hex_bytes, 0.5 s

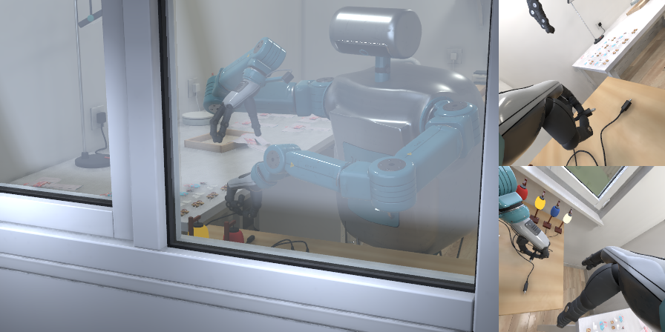R -33 445 2050, 0 100 0, -84 0 -54, 96, tips 15 -12 123, 21 106 124, 4 106 125. L -30 612 1898, -15 98 15, 78 21 -59, 1, tips 18 -34 106, 19 -56 108, 7 -45 63. Camera 703, 0 25 97, 100 1 0

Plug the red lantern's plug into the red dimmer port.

80180180080080080000080080080080080080080080080075BABC6359425ACAD1FFF800800800800800800800800800
